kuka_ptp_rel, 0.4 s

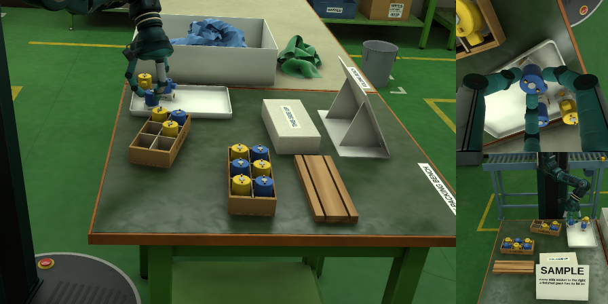R joints -63 -3 91 -37 -102 -71, 250 194 56, 0 0 -100, -66 75 0, 33, tips 0 -24 152, 21 12 152, -22 13 152. Torso joints 842. Base. Camera 570 -986 586, -9 87 -49, 99 14 7

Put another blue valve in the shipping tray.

PTP_REL {A1 0.00, A2 -0.04, A3 0.31, A4 -0.03, A5 -0.22, A6 -0.17}
GRIP(13.6)
SET_thumb({thumb_x 0.0, thumb_y 13.2, thumb_z -5.5})
SET_index({index_x -17.1, index_y -9.8, index_z -8.6})
SET_middle({middle_x 16.5, middle_y -9.6, middle_z -8.2})
